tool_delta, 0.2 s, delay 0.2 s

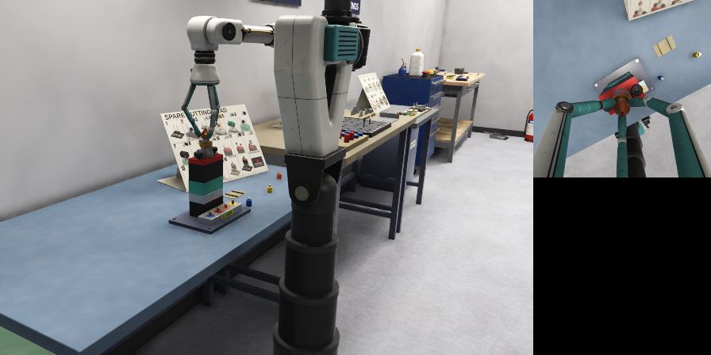R -173 284 1374, 0 100 0, 100 0 0, 25, tips 0 -19 200, 16 10 200, -17 10 200. Base. Camera 548, 1 29 96, 100 -3 0

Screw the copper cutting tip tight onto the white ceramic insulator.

R500500500500500500482t500517493i477486490m522487490 B500500500
